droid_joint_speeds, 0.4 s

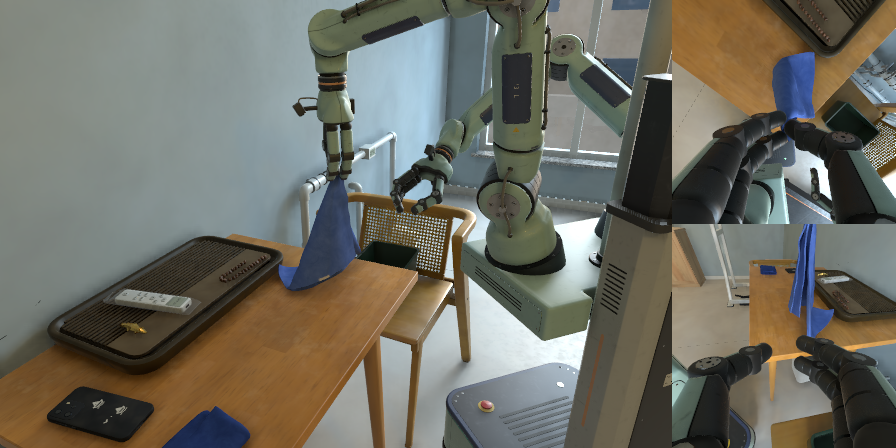R joints -20 58 29 104 33 37 -37, 325 336 890, -45 75 -49, 85 52 1, 29, tips 0 -27 176, 15 25 178, -15 25 178. L joints 43 -19 -6 111 -40 87 106, 222 564 1048, 0 -1 -100, 100 -3 0, 0, tips 0 12 177, 15 -6 179, -15 -6 179. Torso joints 399. Camera -782 873 1384, 87 -26 -41, -30 -95 -4

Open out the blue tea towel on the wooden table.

[0.00, 0.09, 0.06, 0.01, 0.12, -0.14, -0.01, 0.80, 0.000, 0.000, 0.000, 0.000, 0.000, 0.000, 0.000, 0.000, 0.000, 0.03, -0.15, -0.06, 0.24, 0.02, -0.14, 0.01, 1.00, 0.000, 0.000, 0.000, 0.000, 0.000, 0.000, 0.000, 0.000, 0.000, 0.000]
